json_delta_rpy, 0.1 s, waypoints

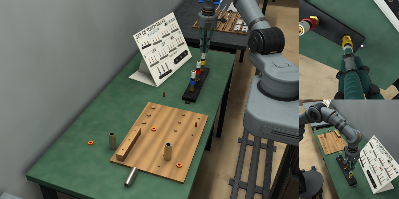R 429 -511 162, 0 0 -100, 96 -27 0, 16. Base. Camera 168 997 892, 29 -76 -58, -93 -36 0

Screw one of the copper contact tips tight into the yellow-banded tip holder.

{"arm": {"position": {"x": -0.8, "y": -0.3, "z": 0.4}, "rotation": {"roll": 0.0, "pitch": 0.0, "yaw": 16.5}, "grip": 0.00}, "base": {"forward": 0.0, "left": 0.5, "turn_left": 0.0}}
